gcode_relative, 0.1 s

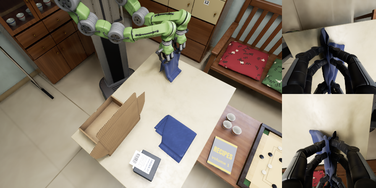R 409 230 144, 5 3 -100, -97 -24 -6, 4, tips 18 -11 146, 18 9 146, -18 11 146, -18 -10 146. L 376 355 144, 6 0 -100, 97 23 5, 2, tips 19 4 146, 18 -14 146, -18 -10 146, -18 9 146. Base. Camera 1013 -285 995, -46 24 -86, 49 87 -2

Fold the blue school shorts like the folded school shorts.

T1 G91 G1 X4.8 Y-0.2 Z12.0 A0.5 B-1.0 C0.0 S0.0
T2 G91 G1 X5.0 Y-0.5 Z11.5 A0.0 B-1.0 C0.0 S0.0
